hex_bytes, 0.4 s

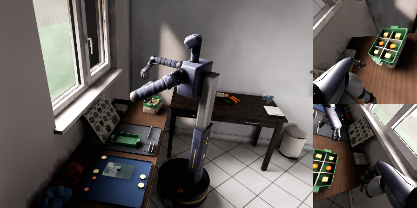R -71 831 2227, 0 100 0, -77 0 -64, 14, tips 15 32 125, 21 61 125, 4 61 126, -12 62 122, -28 63 109. L -30 944 1876, 15 98 -9, 61 -16 -77, 96, tips 15 10 123, 24 -99 126, 6 -102 125, -10 -40 66, -22 -39 60. Base. Camera 1119, 2 45 89, 100 -5 0

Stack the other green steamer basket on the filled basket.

800800800800800800DC78008008008008008008008008008008008008008008004339C890E770768A525CC80273A8027FA8A38038028B7802800800800800800800800800800
